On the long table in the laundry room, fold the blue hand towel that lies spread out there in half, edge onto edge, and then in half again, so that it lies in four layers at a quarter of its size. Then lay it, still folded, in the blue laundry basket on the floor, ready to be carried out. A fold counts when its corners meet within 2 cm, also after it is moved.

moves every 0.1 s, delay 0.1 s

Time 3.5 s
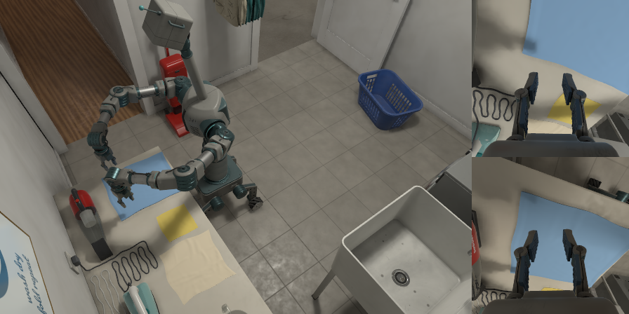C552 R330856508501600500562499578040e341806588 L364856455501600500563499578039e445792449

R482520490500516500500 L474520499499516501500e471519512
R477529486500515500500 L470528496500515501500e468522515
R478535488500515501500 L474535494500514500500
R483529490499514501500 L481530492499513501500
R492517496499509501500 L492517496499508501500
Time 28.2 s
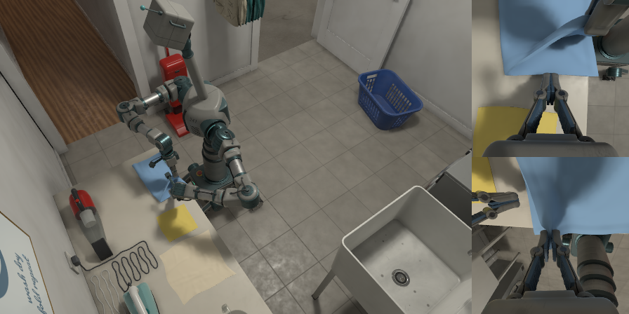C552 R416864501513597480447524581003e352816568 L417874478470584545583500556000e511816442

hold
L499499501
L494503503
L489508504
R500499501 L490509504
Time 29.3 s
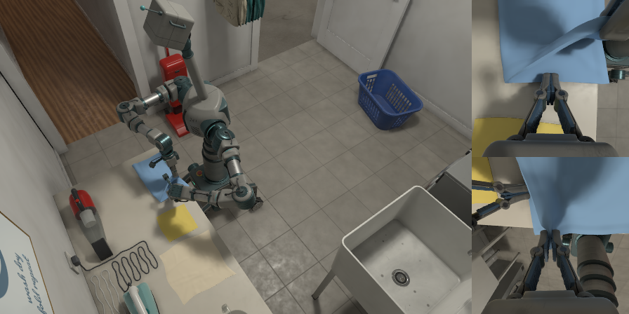C552 R416864501513597480447524581003e352816568 L413878479470584545583500556000e506815440

L496499499
L494500498
L494499498
L494499498
L495499499
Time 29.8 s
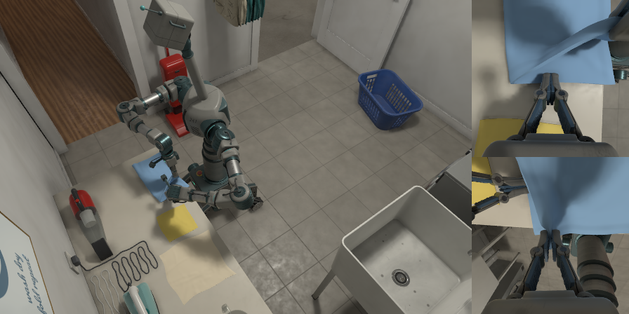C552 R416864501513597480447524581003e352816568 L411879478470584545583500556000e504814439

hold
hold
hold
L502499502
L505501505499500501500
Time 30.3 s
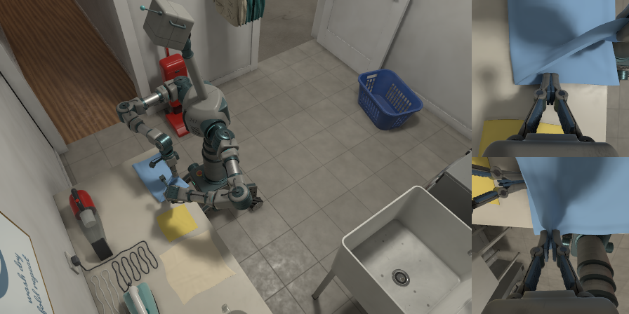C552 R416864501513597480447524581003e352816568 L409879478470584545583500556000e502814439

L506502506
hold
L501499502
L500500502
hold
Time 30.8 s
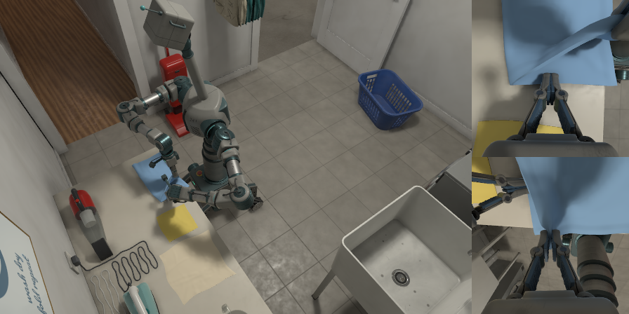C552 R416864501513597480447524581003e352816568 L411880479469584545583501556000e504815439

hold
hold
L499499501
L497499500501499499500
L495499498
L494499497
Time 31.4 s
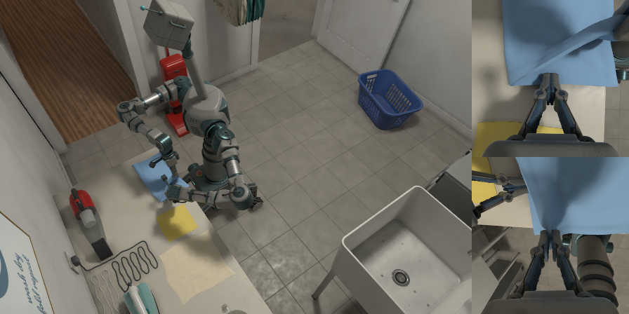C552 R416864501513597480447524581003e352816568 L410880479469584545583500556000e503815439

L494499498
L494500498
L496500498
L498499500
L500499501
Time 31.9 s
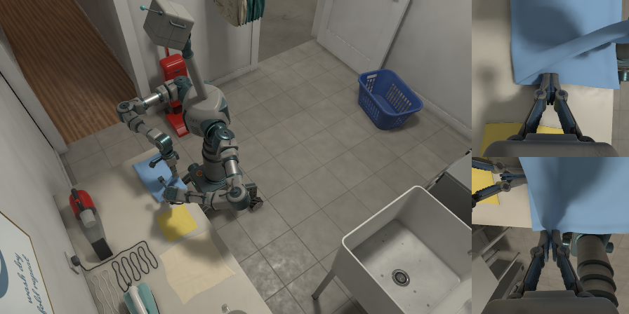C552 R416864501513597480447524581003e352816568 L407880477469584545582499557000e500814438

hold
hold
R505502499502500501500
R510506497504500502500 L501498501
R512509496505500503500 L504494496
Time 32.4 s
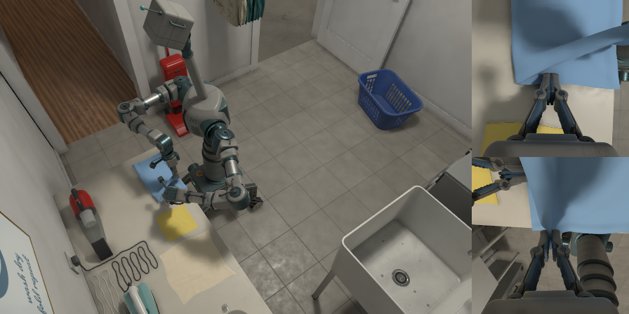C552 R417865500512598482447522582003e353816567 L407880477469584545582500557000e500814438

R511510496505500504500 L507489490499500500510
R509508496505500504500 L511481481496500498500
R507507497505500504500 L515475474492500495517
R505505498505500503500 L514475474491500494500
R504504499504500502500 L512478477492500494508
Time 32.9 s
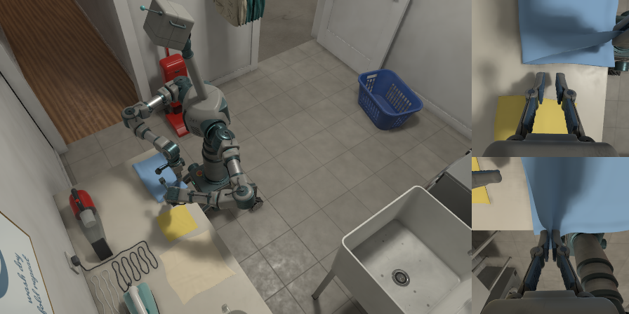C552 R422871497506600492446510584003e361816558 L413872467473588539582500557017e506814440

R503504500503500502500 L511481479492499494500
R503504500503500503500 L511481480492499494508
R503503499503501503500 L510481480492500494500
R503503499502500502500 L510481480492500495507
R502503500502500501500 L511481480493500495500
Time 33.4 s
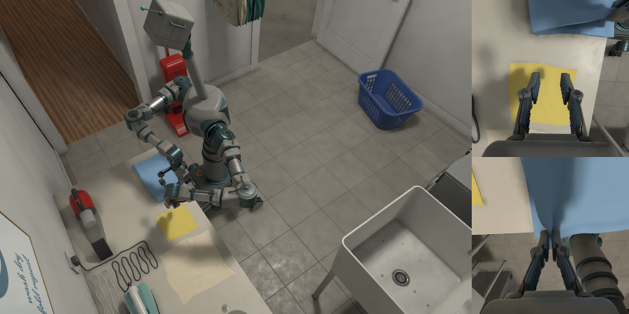C552 R423873496502600498446503584003e365816554 L418863456482595526582500557035e508812441

R503503501502500501500 L511481480493499494508
R502502501 L511481480492500494500e498492501
R501501501 L511481480492500495507e498490501
R501500501 L511481481493500495500e498493500
R501500501 L511480480492499495500
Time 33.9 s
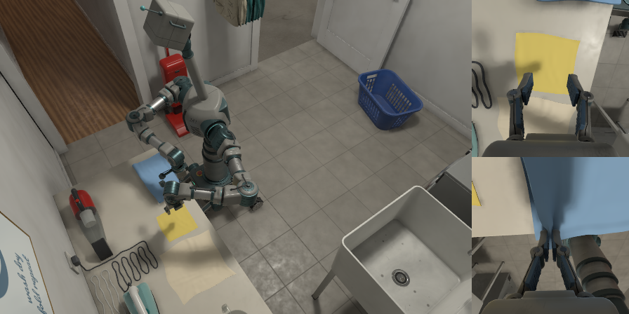C552 R424875496501600500446500584003e367817553 L424854444491599513582500558054e509809441

L513477475491499494500
L514475473490500493500
L510483482493500495500
hold
hold
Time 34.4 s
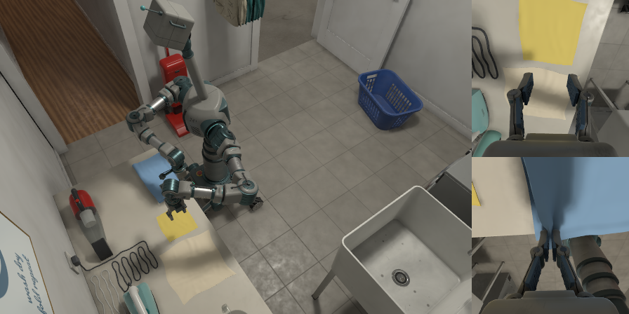C552 R424876496501600500446501584003e367817553 L430844432499600500581501559054e508807441

hold
hold
hold
L500498502
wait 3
R500504502
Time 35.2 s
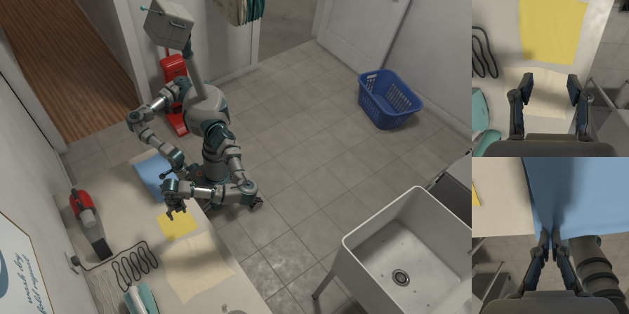C552 R424876496501600500446501584003e367817553 L430844433500600499581501558054e508806441

R501510501500500501516
R503508498
R505502495500500501536
R507499493 L501498502
R507498491
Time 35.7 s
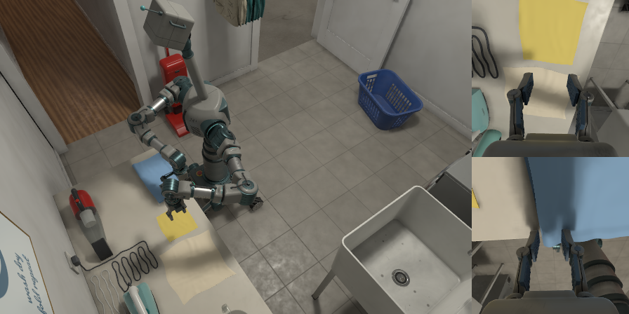C552 R426879494500600500446500584043e369818551 L430844433500600499581501558054e508806441

R509494488
R510491486
R510492486e517520490
R506496492e511526494
hold
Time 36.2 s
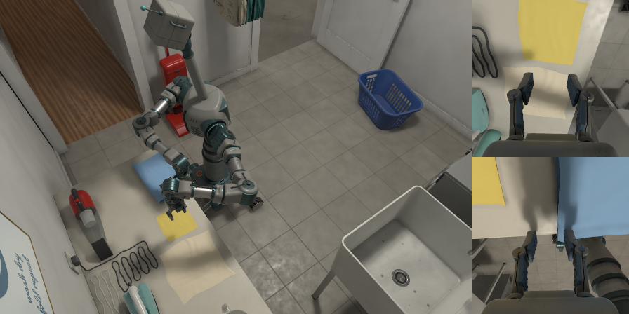C552 R430876487500600500446499584044e376821547 L430844433500600499581501558054e508807441

R500498501
hold
hold
R494483506
R485468512
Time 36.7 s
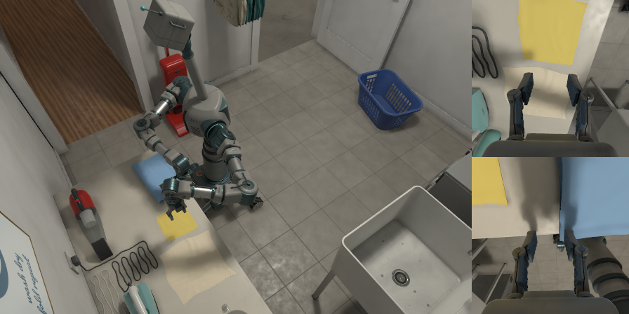C552 R430876487499600500446500584044e377824546 L430844433500600500581501558054e508807441

R476470522
R471482530
R468491536
R467497538501499500500
R467499538
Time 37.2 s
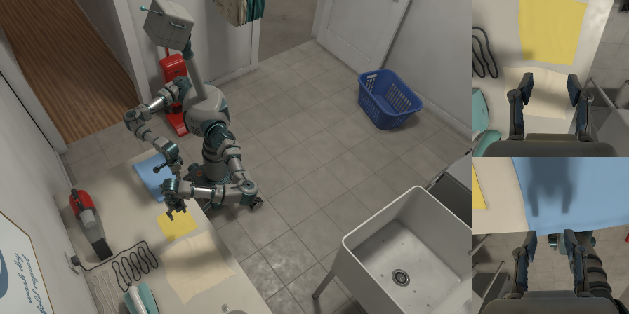C552 R416865500500600499446501584044e363819556 L430844433500600500581500558054e508807441

R467500538501499500500
R467500538
R467500538501499499500
R467500538
R467500538501499500500
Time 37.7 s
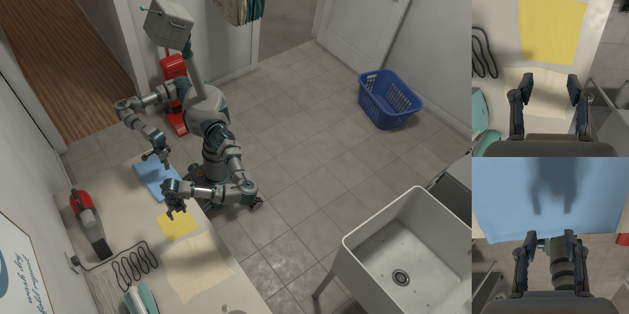C552 R398866520500600499444501583044e346820577 L430844433500600500581501558054e508807441

R467500538
R467500538501499500500
R469500536
R473500531501499500500
R484500519
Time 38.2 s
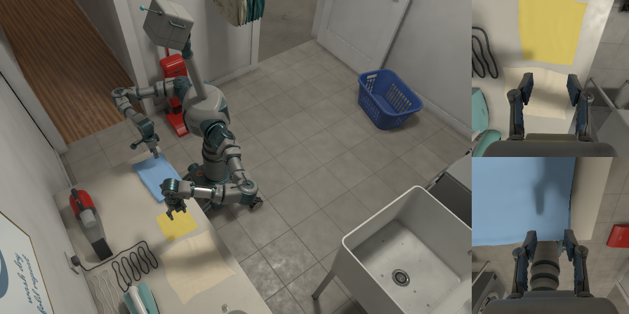C552 R381866538500600499443501582044e336822602 L430844433500600500581501558054e508807441

hold
R500499502
hold
R499500500
R495507495
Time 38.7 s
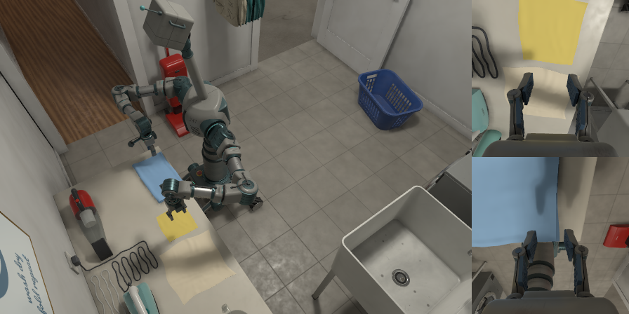C552 R378866541500600500443500582044e335822608 L430844433500600500581501558054e508807441

R491514489
R489520486
R489522487500500501500
R492520491
R495516495
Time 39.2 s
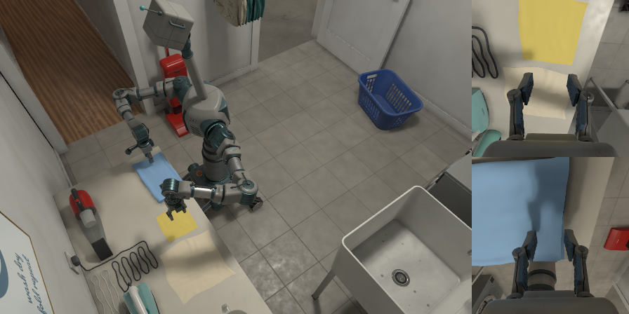C552 R373876535500600501443499582044e336827605 L430844433500600500581501558054e508807441

R498510499
R500504500
R500501501
R500501501499500500494
R501501499
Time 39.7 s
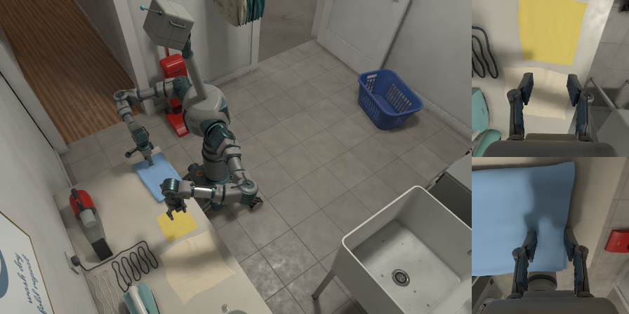C552 R372880534500600500443500582044e336829605 L430844433500600499581501558054e508807441

R502500498500500500490
R503501498501500501490
R503501497500500501490
R503501497500500500490
R503501497500500500490
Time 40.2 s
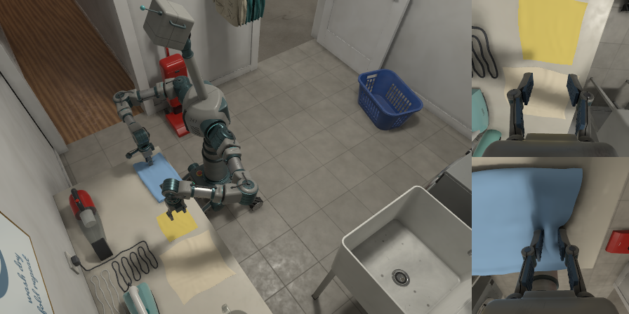C552 R374879532500600500443500582022e336829603 L430844433500600500581501558054e508807441

R503501498501500500491
R503501498500500500493
R503501497500500500495
R503501497500500500495
R503501498
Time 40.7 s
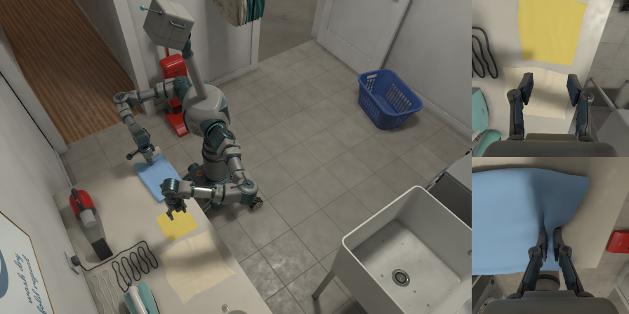C552 R375879530500600500442500582008e337829600 L430844433500600499581501558054e508807441

hold
hold
hold
R506490494
R512479486
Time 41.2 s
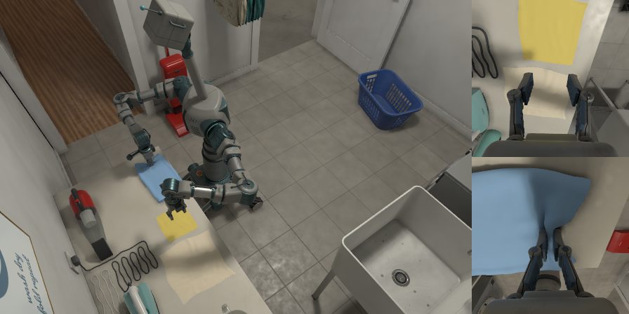C552 R375879529500600500443499582008e337829599 L430844433500600499581501558054e508807441

R517471479
R520467476
R524469472
R526475469
R528484466
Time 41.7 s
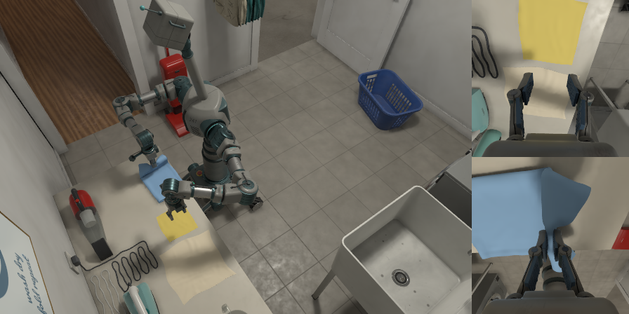C552 R386865516500600501443499582008e342822584 L430844433500600499581501559054e508807441

R529493466
R527503468
R523509472
R513507484
R505502496
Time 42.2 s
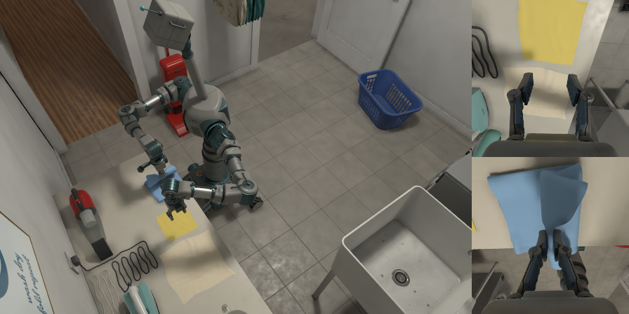C552 R399864499500600501442499582008e354820565 L430844433500600500581501558054e508807441

R500499502499500500500
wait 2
R500499501
hold
R499499501
hold
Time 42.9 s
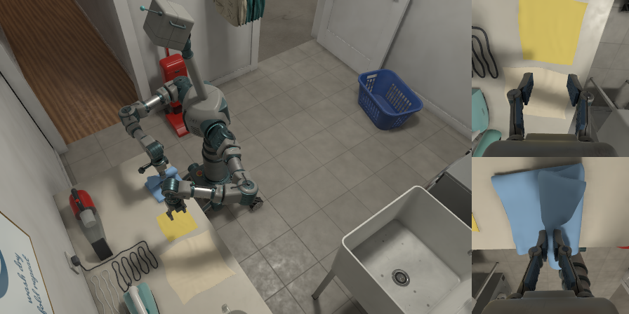C552 R400865499500600500442500582008e355820564 L430844433500600499581501558054e508807441

hold
R501499502
hold
hold
hold
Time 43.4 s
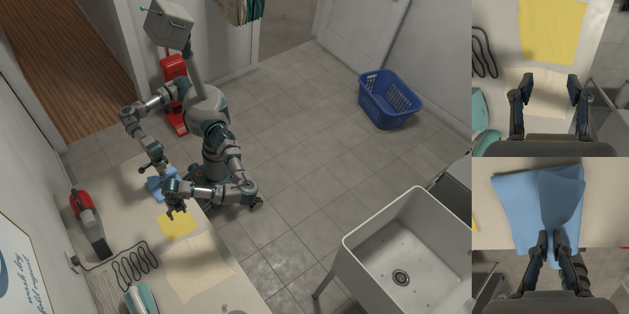C552 R399865499500600500442499582008e355820564 L430844433500600500581501558054e508807441

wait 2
R508512494
R515524486499499500500
R517523484
R513515487499500500514
R508507493
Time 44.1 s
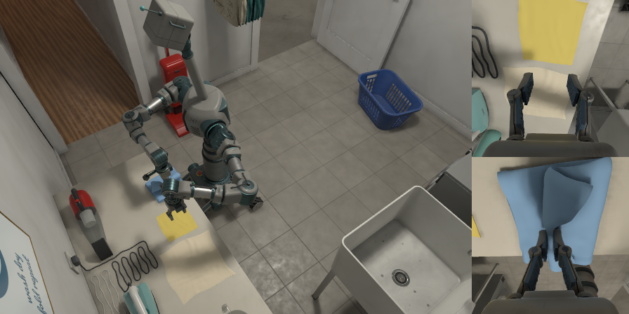C552 R405873493500600500442499581008e359824560 L430844433500600500581500558054e508807441

R504501496499500500537
R504499495
R508499491499500500540
R511499486500500500540
R513498484500500500540
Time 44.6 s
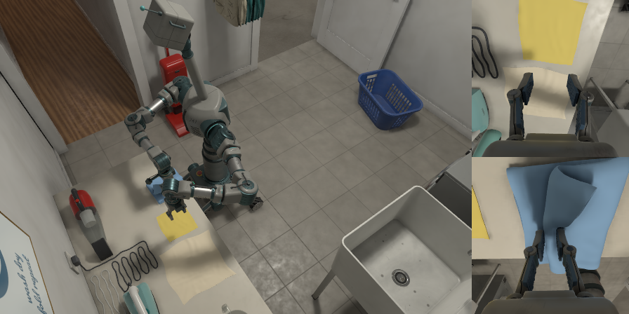C552 R408875488500600500442500581025e364825556 L430844433500600499581501558054e508807441

R513494484
R511489486499500500509
R506480494
R500473502
R493473511
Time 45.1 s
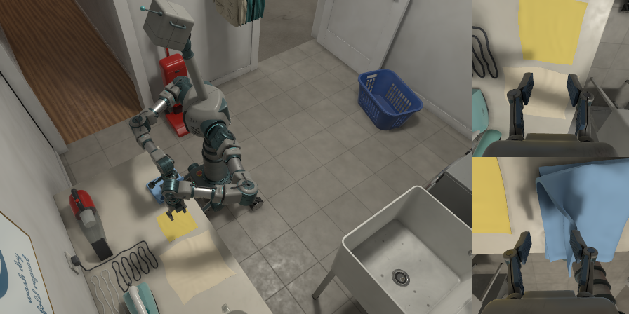C552 R413869481500600500442500581062e371822550 L430844433500600500581501558054e508807441

R490479515
R493487511
hold
hold
hold
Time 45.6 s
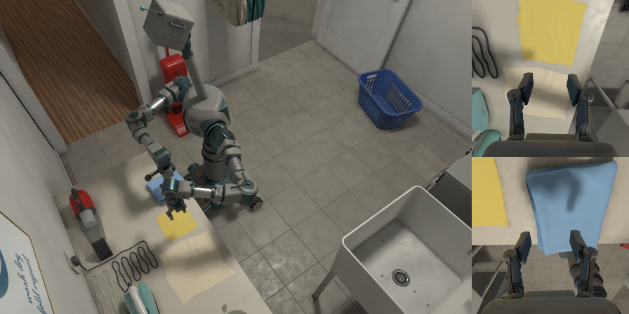C552 R410862486500600500442500581062e367817553 L430844433500600499581501558054e508807441

R496501516500499500503
R491502531500499500506
R488503538
R488503539
R489502536501499500500
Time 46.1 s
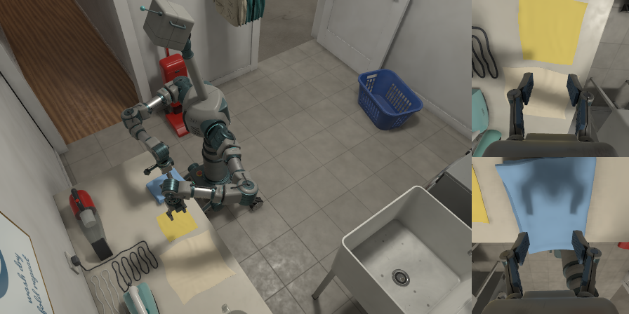C552 R406864497500600499441500581068e359819560 L430844433500600500581501558054e508807441

R491502530
R495501518
R499499508501500500503
hold
hold
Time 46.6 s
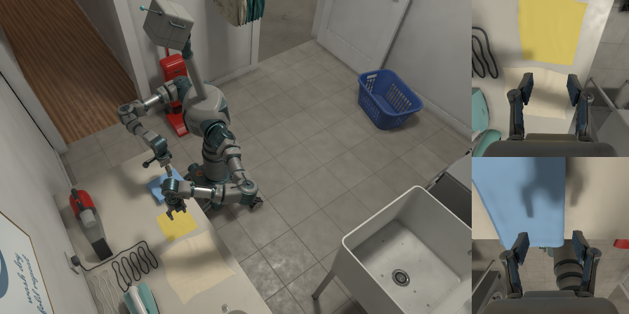C552 R403865507500600500440500580071e352820568 L430844433500600499581501558054e508807441

R500499501
R500499501
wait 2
R498503498
R494512493
R491520489499500499500
